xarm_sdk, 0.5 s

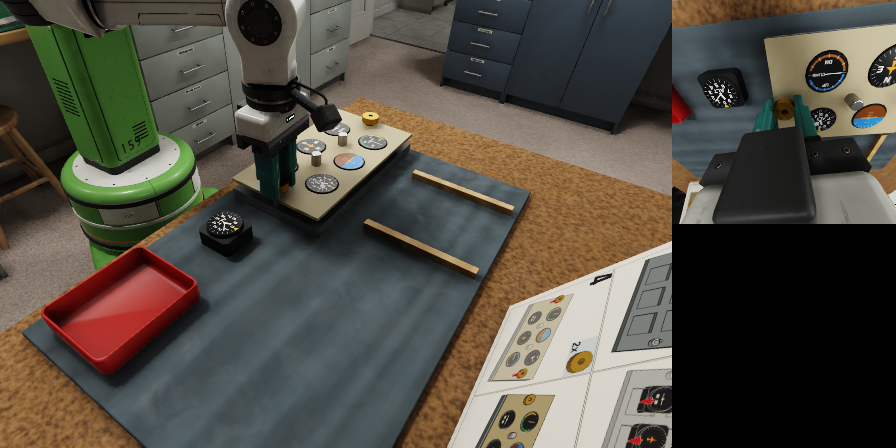R 731 -278 65, 0 0 -100, -3 100 0, 28. Camera 1037 -670 421, -35 66 -66, 87 50 4
arm.set_servo_cartesian([731.3, -278.5, 65.3, -179.8, 0.2, -178.5])
arm.set_gripper_position(257)

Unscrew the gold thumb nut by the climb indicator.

arm.set_servo_cartesian([731.4, -278.5, 64.9, -179.8, 0.2, -178.5])
arm.set_gripper_position(402)
